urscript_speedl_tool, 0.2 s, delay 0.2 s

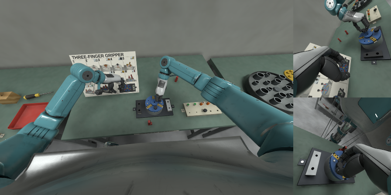R 87 548 340, 0 100 1, -40 1 -91, 16, tips 15 31 124, 23 63 125, 6 62 124. L -172 479 357, 0 100 0, -71 0 -70, 30, tips 15 -24 124, 24 -70 125, 6 -69 125. Base. Camera 650, 0 85 53, 100 0 0

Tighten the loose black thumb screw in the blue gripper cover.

speedl(in_tool([0.000, 0.003, 0.000, 0.03, 0.00, 2.09]), a=5) # right
rq_move(255) # right
set_thumb([0.008, 0.011, -0.001]) # right
set_index([0.000, -0.011, 0.000]) # right
set_middle([-0.004, -0.011, -0.001]) # right
speedl(in_tool([0.000, 0.000, 0.000, 0.00, 0.00, 0.00]), a=5) # left
rq_move(175) # left
set_thumb([0.000, 0.000, 0.000]) # left
set_index([0.000, 0.000, 0.000]) # left
set_middle([0.000, 0.000, 0.000]) # left
set_base([0.000, 0.000, 0.00])
